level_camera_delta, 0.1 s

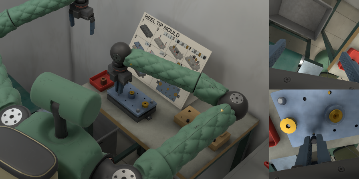R 0 1202 1352, 0 100 0, 69 0 -73, 12. L -193 1100 1683, 0 100 0, 84 0 -54, 110. Camera 1283, 4 66 75, 100 -6 0

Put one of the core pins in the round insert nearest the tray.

R500504501500500500488 L500500500
